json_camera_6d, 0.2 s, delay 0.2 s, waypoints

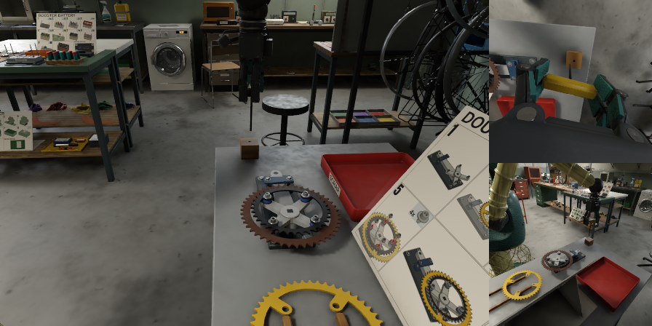R 19 -186 826, -1 87 49, 16 -48 86, 79. Base. Camera 1312, 0 -87 -48
{"arm": {"position": [0.019, -0.186, 0.826], "rotation": [-0.988, -0.081, 0.134, 0.156, -0.481, 0.863], "gripper": 0.079}, "base": [0.000, 0.000, 0.000]}

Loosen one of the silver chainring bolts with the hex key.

{"arm": {"position": [0.047, -0.146, 0.725], "rotation": [-0.724, -0.334, 0.604, 0.690, -0.345, 0.636], "gripper": 0.069}, "base": [0.000, 0.000, 0.000]}
